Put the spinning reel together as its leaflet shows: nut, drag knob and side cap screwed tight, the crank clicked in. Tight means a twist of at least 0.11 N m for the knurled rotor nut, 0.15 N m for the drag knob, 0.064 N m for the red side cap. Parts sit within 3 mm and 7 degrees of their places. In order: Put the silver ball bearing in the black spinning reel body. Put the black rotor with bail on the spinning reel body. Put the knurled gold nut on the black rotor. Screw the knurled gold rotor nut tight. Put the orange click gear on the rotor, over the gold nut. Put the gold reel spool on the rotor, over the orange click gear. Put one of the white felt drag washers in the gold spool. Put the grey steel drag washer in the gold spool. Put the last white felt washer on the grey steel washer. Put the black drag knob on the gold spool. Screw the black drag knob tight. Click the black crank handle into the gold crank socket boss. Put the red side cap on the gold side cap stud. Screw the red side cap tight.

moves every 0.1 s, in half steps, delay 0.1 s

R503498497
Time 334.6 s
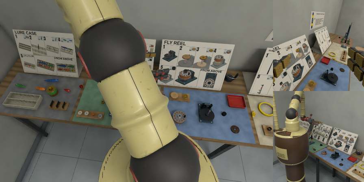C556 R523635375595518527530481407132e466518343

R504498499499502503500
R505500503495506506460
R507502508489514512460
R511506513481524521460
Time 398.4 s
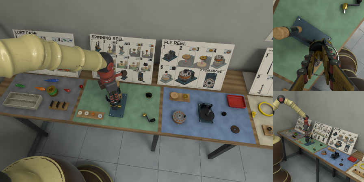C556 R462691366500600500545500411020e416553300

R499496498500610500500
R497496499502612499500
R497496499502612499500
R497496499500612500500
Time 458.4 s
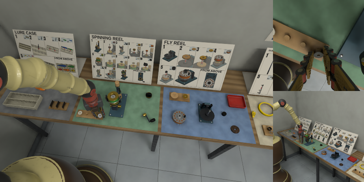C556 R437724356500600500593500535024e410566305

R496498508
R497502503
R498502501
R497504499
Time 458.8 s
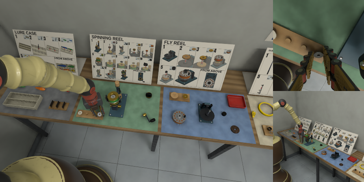C556 R437723358500600500593500536024e410566306

R499504498
hold
R499502496
hold
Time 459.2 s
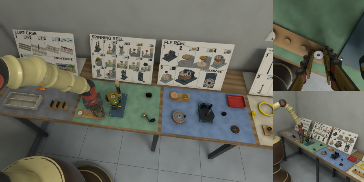C556 R437724358500600500593500535024e410567307

hold
hold
hold
R499496498500500500490
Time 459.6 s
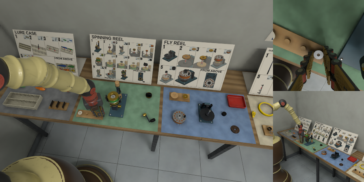C556 R437725358500600500593500535024e410567307

hold
hold
hold
hold
hold
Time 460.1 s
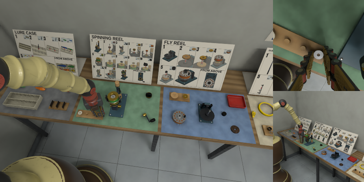C556 R437725358500600500594500535023e411567307

hold
hold
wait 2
R497488499
R499474498501500497500
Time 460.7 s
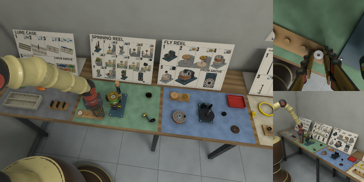C556 R437724358500600500593500535023e410567307

R501450497503502495500
R503428497503502491500
R508400499506502486500
R513382500506502479500
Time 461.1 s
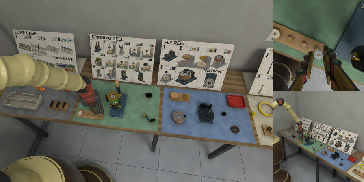C556 R438713358505600502594495534023e407561301

R519372500505504477500
R528376503503508476500
R542392507496510480500
R559412513490514489500
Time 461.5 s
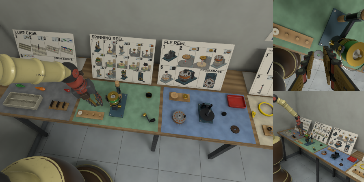C556 R442688359521598506593479530023e397550285

R572440515485514505500
R576462515485512518500
R566480510488508527500
R550490505495504531500
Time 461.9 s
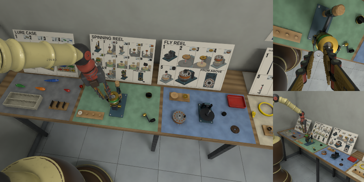C556 R457677362515599494596487524023e401549288

R532496502502502525500
R516496499503500516500
R504496499
hold
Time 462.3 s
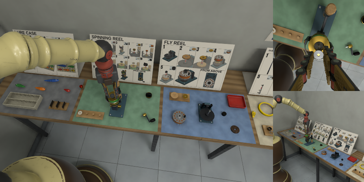C556 R463676363498600494597503523023e411552293

hold
hold
hold
hold
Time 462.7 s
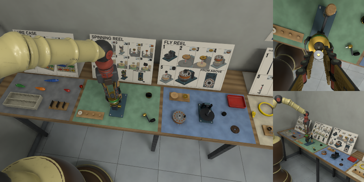C556 R463677363499600494597503523023e411553293

R497502505
R496506514
R496510514498500501500
R497510509
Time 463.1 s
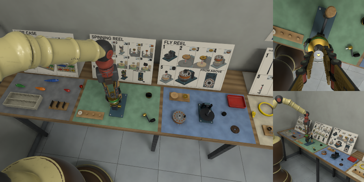C556 R463678365499600494597503523023e412553295

R497506505
hold
R499496496502500499500
R499496496
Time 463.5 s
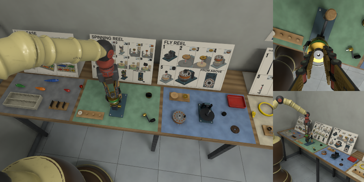C556 R463680367498600493597503523023e413555297

hold
hold
R497498499
R497500499
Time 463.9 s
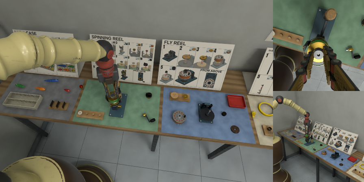C556 R463680366498600494597503523023e412554297

R497500499
R497500499
R497500499
R497502497
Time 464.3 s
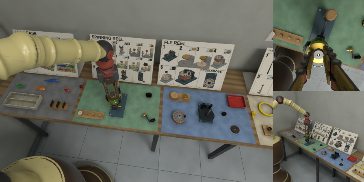C556 R462680367498600494597503523023e413555297

hold
hold
hold
hold
R499496498500500500515
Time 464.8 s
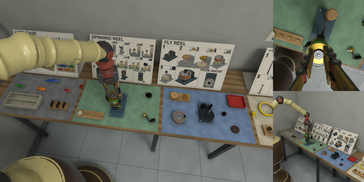C556 R462681367498600493597503523023e413555297

R499496498500500500509
hold
hold
hold
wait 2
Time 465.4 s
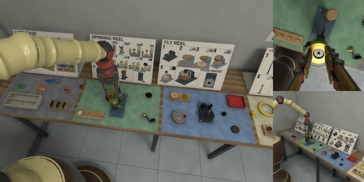C556 R462681367498600493597503523032e413555297

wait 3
R495488497503498503500
R489480497506496506512
R474474492517492513500
R454474488528486522500
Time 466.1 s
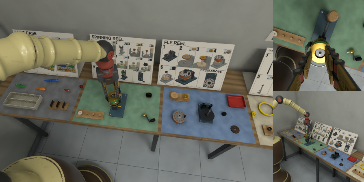C556 R461679367495600497597505525032e412554296

R429480483537482530500
R410492483540478533500
R398518484533476529500
R396542489521474520500
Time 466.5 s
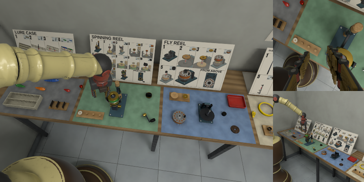C556 R446676364474595520590516541044e409550285

R394566492504470507500
R399578495491466492500
R404582495483464478500
R410578495481462468500
